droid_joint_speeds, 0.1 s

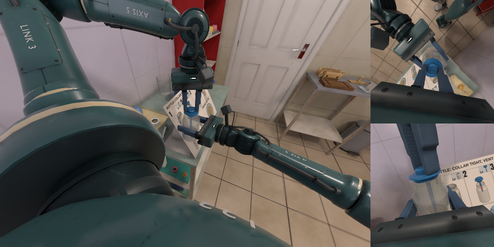R joints 78 -8 -101 79 4 21 -108, 306 324 234, -32 94 -9, 95 32 1, 64. L joints 1 126 12 127 -53 77 -89, 314 309 305, 0 -2 -100, -81 59 -1, 27. Torso joints 404. Base. Head 50 42. Camera 83 64 538, 48 57 -67, 77 -64 0

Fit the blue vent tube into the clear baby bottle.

[0.00, 0.00, 0.00, 0.00, 0.00, 0.00, 0.00, 0.51, 0.01, -0.03, -0.05, 0.05, -0.05, -0.03, 0.02, 0.79, 0.000, 0.000, 0.000, 0.00, 0.00, 0.00]
